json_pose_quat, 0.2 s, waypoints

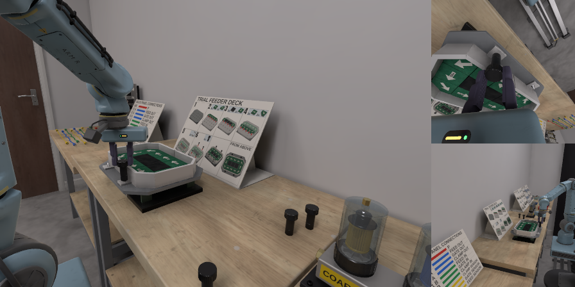R 292 193 121, -1 0 -100, -84 54 1, 26. Base. Camera 124 -380 315, 64 73 -26, 75 -66 2
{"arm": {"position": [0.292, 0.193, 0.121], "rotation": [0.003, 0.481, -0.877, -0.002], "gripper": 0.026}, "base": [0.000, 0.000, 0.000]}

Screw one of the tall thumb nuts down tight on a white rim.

{"arm": {"position": [0.295, 0.196, 0.120], "rotation": [0.004, 0.286, -0.958, 0.002], "gripper": 0.000}, "base": [0.000, -0.001, 0.000]}
